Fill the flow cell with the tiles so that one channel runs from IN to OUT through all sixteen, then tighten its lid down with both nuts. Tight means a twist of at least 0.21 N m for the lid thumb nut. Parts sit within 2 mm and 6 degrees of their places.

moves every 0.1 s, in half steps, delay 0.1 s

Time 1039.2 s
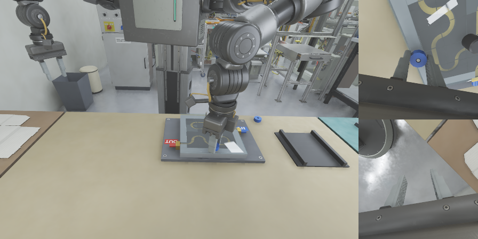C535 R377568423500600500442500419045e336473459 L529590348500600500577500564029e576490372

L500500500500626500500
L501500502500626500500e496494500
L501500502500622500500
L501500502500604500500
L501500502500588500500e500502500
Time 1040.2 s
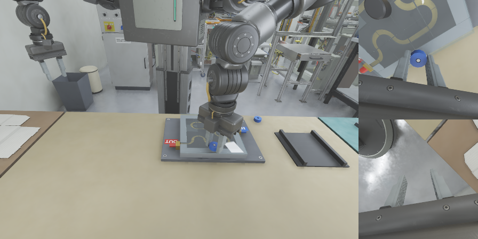C535 R377568423500600500442500419045e336473459 L529590348500600500560500420029e574486372

L501500502500548500500e507512501
L501500502500540500500
L503500501500538500500
L503500501500540500500
L503500501500540500500
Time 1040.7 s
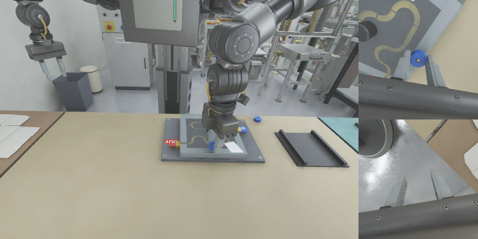C535 R377568423500600500442500419045e336473459 L529590348500600500523500403029e575487372

L500500500500530500500
L500500500500520500500
L500500500500516500500
L500500500500516500500
L498500501500514500500
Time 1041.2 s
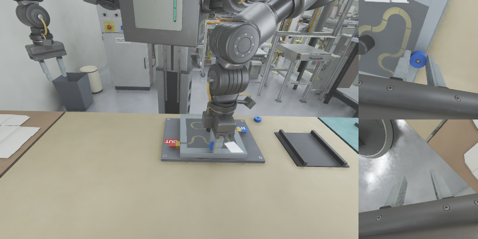C535 R377568423500600500442500419045e336473459 L529590348500600500506500400029e574487372

L498500501500516500500e504508500
L498500501500526500500
L500500500500534500500
L500500500500538500500
L500500500500538500500
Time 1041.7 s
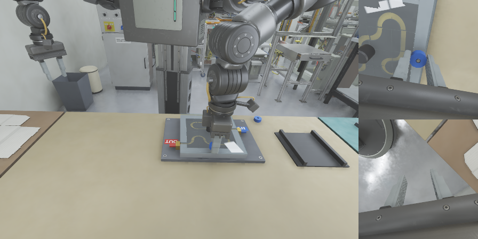C535 R377568423500600500442500419045e336473459 L529590348500600500481500402028e574487372

L500500500500540500500
L500500500500540500500
L500500500500542500500
L500500500500490500500
hold
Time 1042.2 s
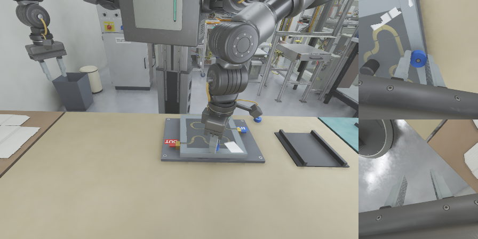C535 R377568423500600500442500419045e336473459 L529590348500600500462500408027e574486372

hold
hold
hold
L500500500500496500517
hold
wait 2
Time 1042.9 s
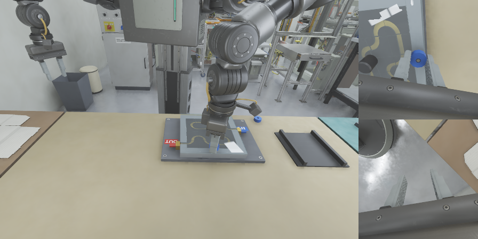C535 R377568423500600500442500419045e336473459 L529590348500600500469500405043e574487372

hold
hold
L500496500
L500488500
L501474502
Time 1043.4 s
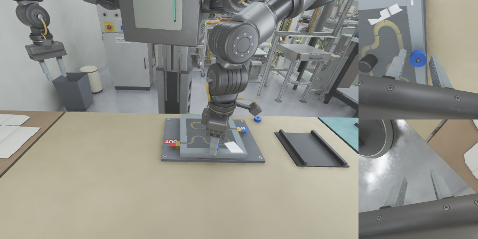C535 R377568423500600500442500419045e336473459 L529589348500600500469500405044e574486372

L503456501
L511448510500494500503
L533450531500482500500
L560464557500462500500
L579482577500438500500e593492547
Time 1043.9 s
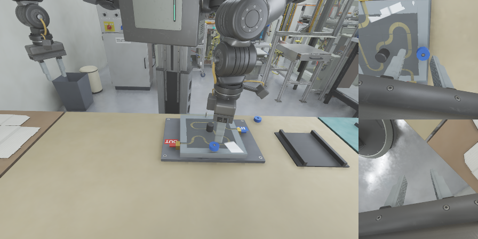C535 R377568423500600500442500419045e336473459 L537578356500600499488499401047e584480377

L591494587500420500500e601504556
L596500589502412499500e603510566
L594500590503412501500
L595502592500412500500
L595500592500412500500
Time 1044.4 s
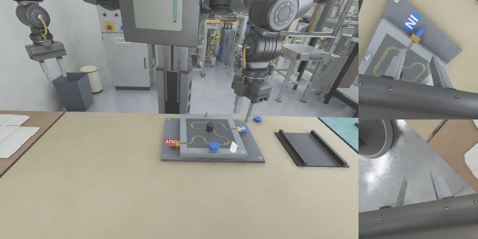C535 R377568422500600500442500419045e336473459 L559577377500600499555500416047e611483395

L595502592502410499500
L590506585502412499500
L579522577502412499500
L564538561502416499500
L541550539502428499500
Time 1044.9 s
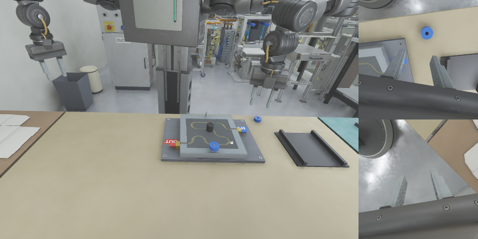C535 R378568423500600500442500419045e336473459 L581582397499600500598501480047e632496424

L522552521501442497500
L510540507499462498500
L503526501500478500500
hold
L500502500500498500500
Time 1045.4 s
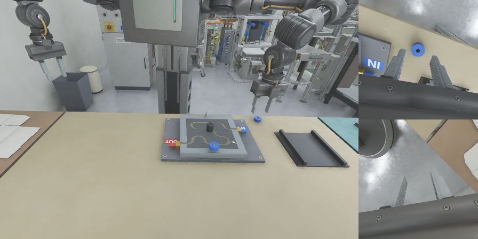C535 R377568423500600500442500419045e336473459 L584591400500600500599500512047e633499426

hold
L500500500
L500504500
L498514501
L497524499
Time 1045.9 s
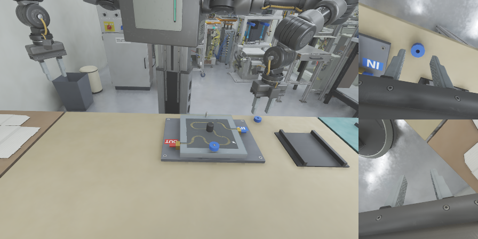C535 R377568423500600500442500419045e336473459 L584592400500600500599500512047e633499426

L500530500
L500530500
L500526500
L500520500
L501514502e499508503
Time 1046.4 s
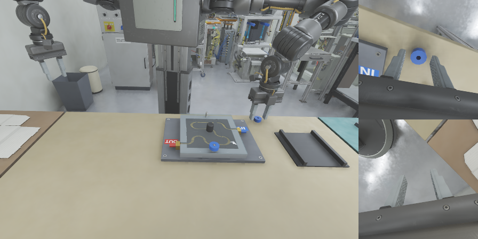C535 R377568423500600500442500419045e336473459 L584599400500600500599500512047e631499422

L500508500498500501470e500508504
Le500504504
hold
hold
hold
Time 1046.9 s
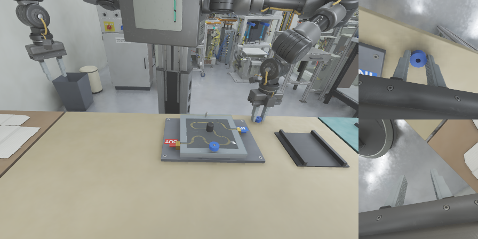C535 R377568423500600500442500419045e336473459 L584600400500600500599500512028e631500423

hold
L500496500
L500486500
L500470500500494500500
L498448501500476500500
L489432496502452499500
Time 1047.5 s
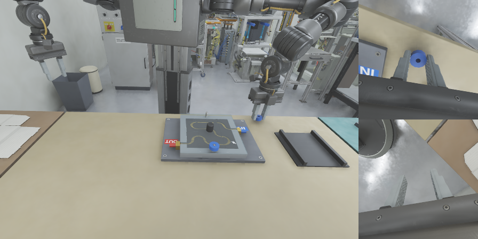C535 R377568423500600500442500419045e336473459 L584594400499600499598501518028e633500426

L473416488502424499500
L451420478502406499500
L419444470502400499500
L393470466502402499500e420450367
L380488470502404499500e393442357
